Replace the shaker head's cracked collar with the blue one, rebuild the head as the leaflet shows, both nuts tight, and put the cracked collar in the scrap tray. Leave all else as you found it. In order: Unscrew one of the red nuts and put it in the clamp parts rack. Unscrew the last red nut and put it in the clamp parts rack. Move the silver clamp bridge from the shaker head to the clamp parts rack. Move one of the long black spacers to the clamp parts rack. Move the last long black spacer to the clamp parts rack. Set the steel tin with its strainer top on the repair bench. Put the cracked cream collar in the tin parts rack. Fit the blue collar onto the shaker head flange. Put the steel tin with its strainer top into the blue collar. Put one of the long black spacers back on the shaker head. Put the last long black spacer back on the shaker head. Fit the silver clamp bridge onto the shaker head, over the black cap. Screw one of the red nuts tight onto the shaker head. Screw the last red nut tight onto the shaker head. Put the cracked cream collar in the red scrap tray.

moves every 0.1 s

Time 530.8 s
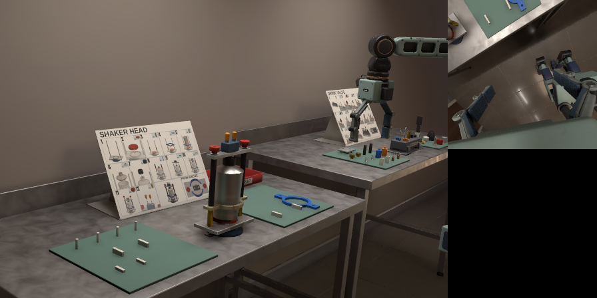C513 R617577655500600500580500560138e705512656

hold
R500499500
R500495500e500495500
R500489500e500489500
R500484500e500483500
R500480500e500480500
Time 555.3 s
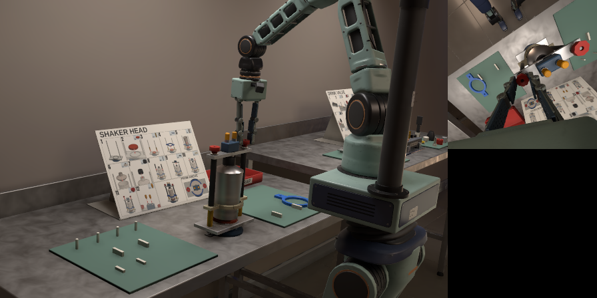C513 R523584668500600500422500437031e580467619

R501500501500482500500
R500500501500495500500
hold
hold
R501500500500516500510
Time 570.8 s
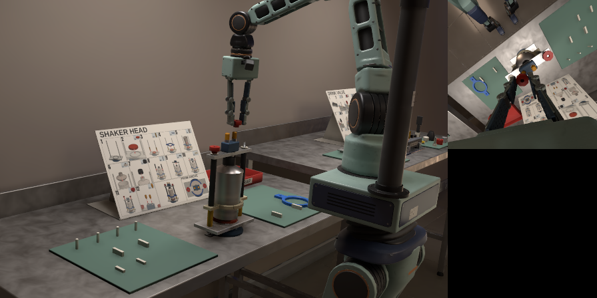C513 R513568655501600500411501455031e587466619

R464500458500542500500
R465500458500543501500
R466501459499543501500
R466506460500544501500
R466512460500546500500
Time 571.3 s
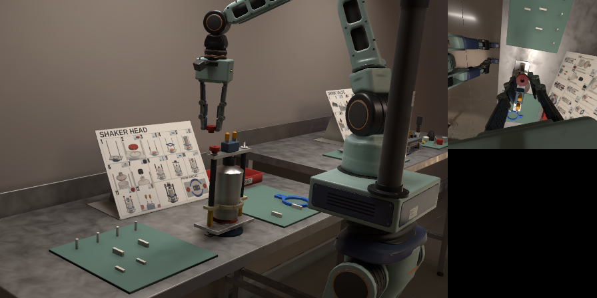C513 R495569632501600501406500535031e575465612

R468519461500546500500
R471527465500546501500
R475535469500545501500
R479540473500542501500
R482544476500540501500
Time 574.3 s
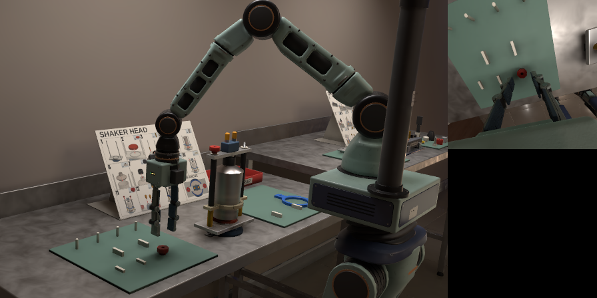C513 R470631597499600500568500573046e525496598

R506447507500522499500
R509449510500533499500
R511450513500542499500
R512450515500546499500
R512450515500547499500
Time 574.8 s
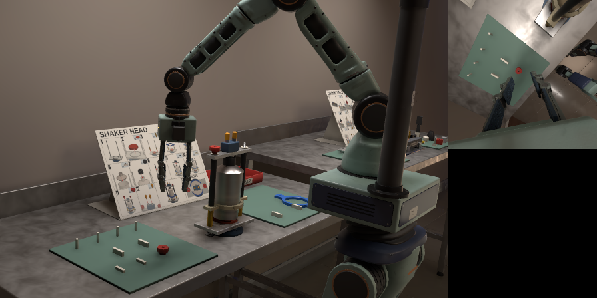C513 R475603604500600500599500511046e540478592

R512451515500547499500e527479491
R512451515500547499500
R513452517501549499500
R513455518501550499500
R515461521500552500500
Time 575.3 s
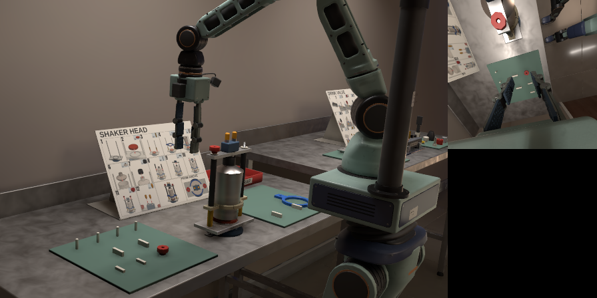C513 R481580612500600500576500435046e554468587

R518468524500553500496
R521478527500552499500
R522485530500552499500
R524492533500553499500
R523496533500549499500
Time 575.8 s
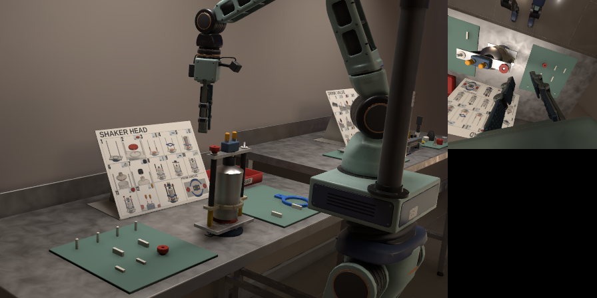C513 R493568630500600500477500403042e562464587

R518499526501539499500
R512501517501526499500e495502493
R510501513500520500500e485506481
R508503511500518500500e478509476
R507515510501515500500e478510484
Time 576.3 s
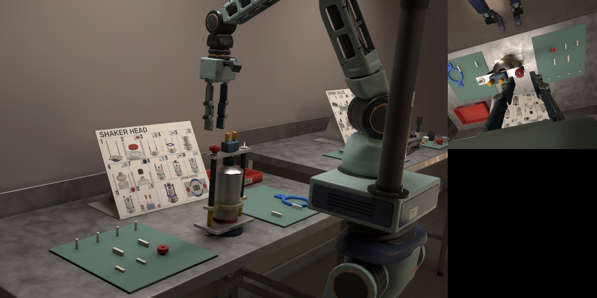C513 R499569639500600499435499424042e557466582

R505529508501511500500e478511493
R503534504e476514494
R501532501e475516492
R500522500e482512493
R500511501501500500479e490507495
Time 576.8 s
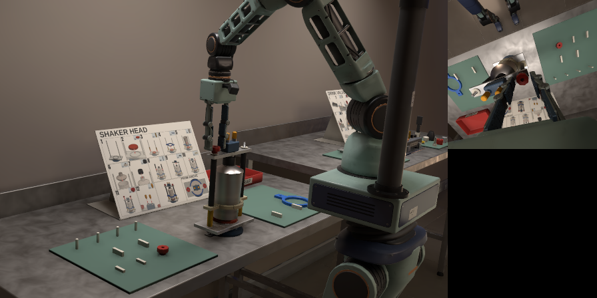C513 R500584640500600500430500428042e546473577

R500505500
R500502499500500500500
hold
hold
hold
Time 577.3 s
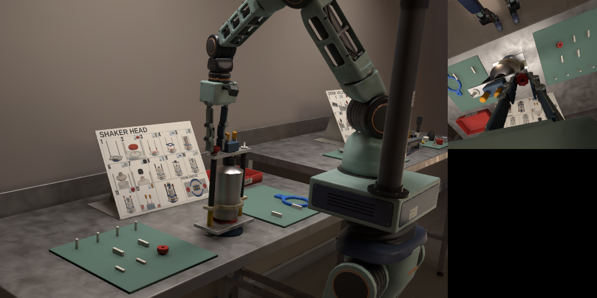C513 R500585640500600500430500428031e545474576

hold
hold
R501501500500484500500
R501501500500467500500
R501501500500453500500
R501501500500445499500
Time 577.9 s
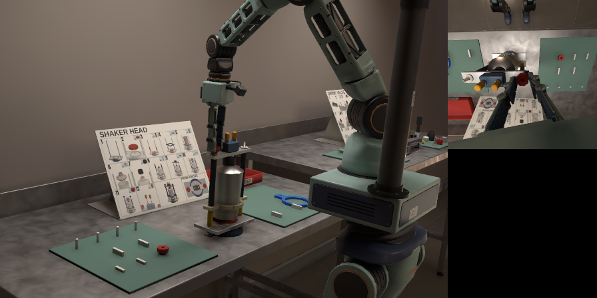C513 R500585640500600500466500406031e548472580

R501501500500441499500
R501501500499441500500
R501501500499440500500
R501501500499440500500
R501501500499440500500
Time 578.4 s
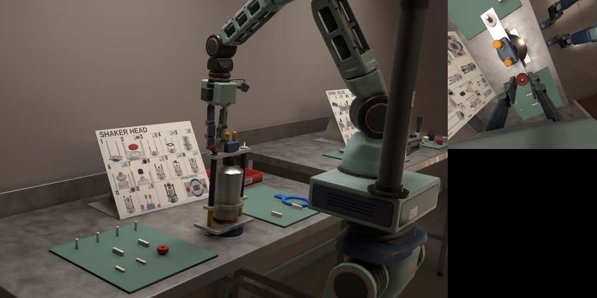C513 R500585640500600500562500421031e554469588

R501501500499441499500
R501501500500441499500
R501501500500440499500
R501501500499439499500
R501501500499439499500
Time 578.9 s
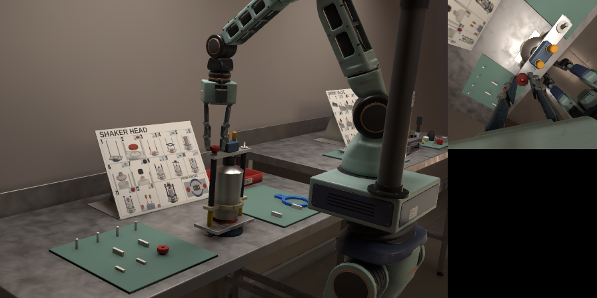C513 R500585640500600500595500532031e558467594

R501501500500440499500
R501501500500440499500e503500506
R501501500500440499500
R501501500500441499500
R501501500500439499500
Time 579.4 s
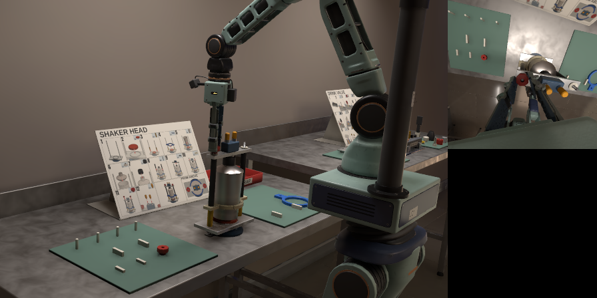C513 R500585640500600500512500599031e561467598

R501501500500440500500
R501501500500441500500
R501501500500440500500
R501501500500441500500
R501501500500441500500
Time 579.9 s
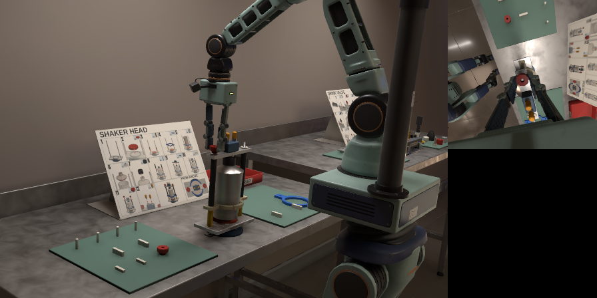C513 R500585640500600500416500554031e564466603

R501501500500440500500
R501501500500440500500
R501501500500441500500
R501501500500442500500e503501506
R501501500500456500500
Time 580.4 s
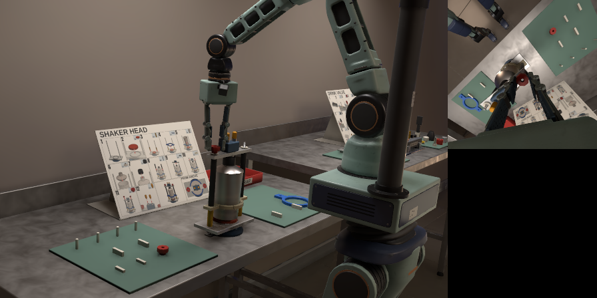C513 R500585640500600500414500449031e566467607

R501501500500472500500
R501501500500480500500
R501501500500480500500
R501501500500480500500
R501502500500482499500e507503514
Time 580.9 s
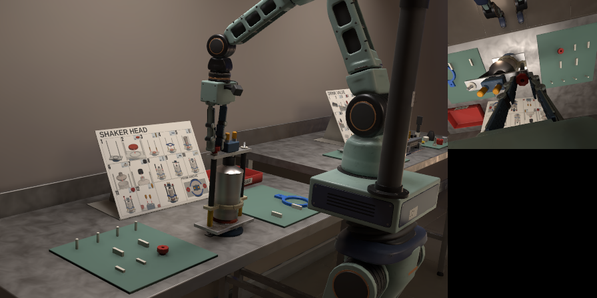C513 R500584640500600500442500419031e568467609

R501501500500488499500
hold
hold
R501501500500517500510
R501501500500534500507
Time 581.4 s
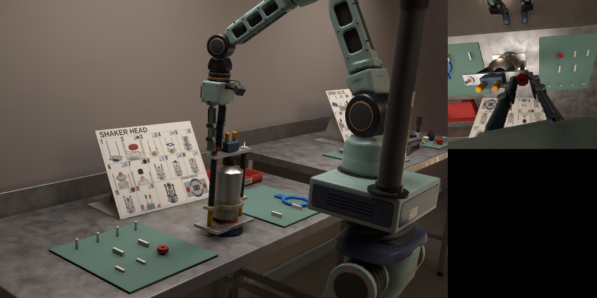C513 R500584640500600500447500415031e569467612

R501501500500548500500
R501501500500556500500
R501501500500561500500
R501501500500561500500
R501501500500560500500
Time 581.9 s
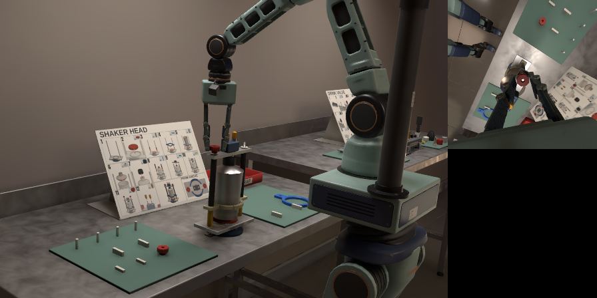C513 R501585640500600500400500501038e566467608

R499500500500559500500
R499500500500559500500
R499500500500561500500
R500499500500559500500
R500499500500559500500
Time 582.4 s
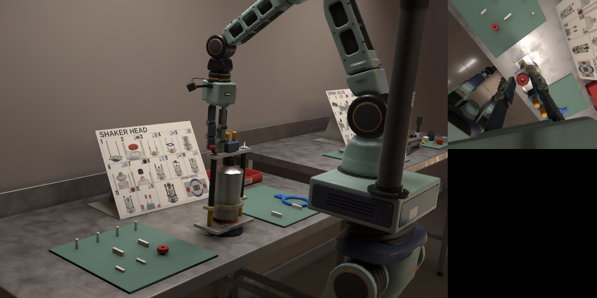C513 R500585640500600500458500591038e564467603

R500500500500559500500
R500501500500559500500
R500500500500559500500
R500500500500559499500
R500500500500559499500
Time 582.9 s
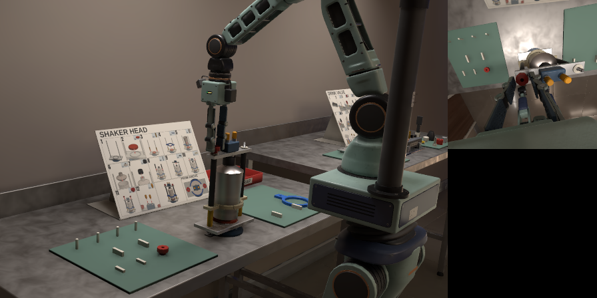C513 R501585640500600500564500577038e561467599

R500500500501558500500
R500500500501559500500
R500500500500559500500
R500500500500559500500
R500500500500560500500
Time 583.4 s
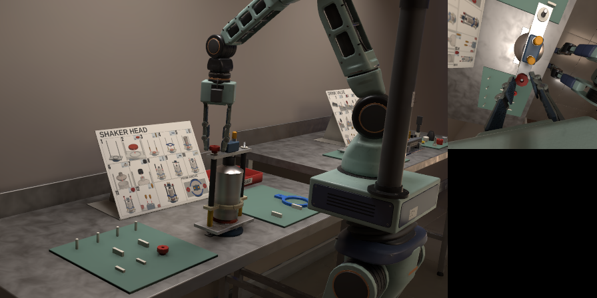C513 R500585640500600500599500488038e558467595

R500500500500560500500
R500500500501559500500
R500500500501560500500
R500500500500558500500
R500500500500559500500
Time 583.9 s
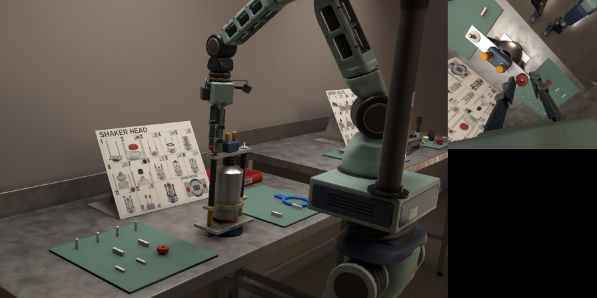C513 R501585640500600500521500402038e555468589

R500500500500559500500e488505486
R500501499500560500500
R500501500500555500500e484508481
R500500501500534499500
R499500500500511499500
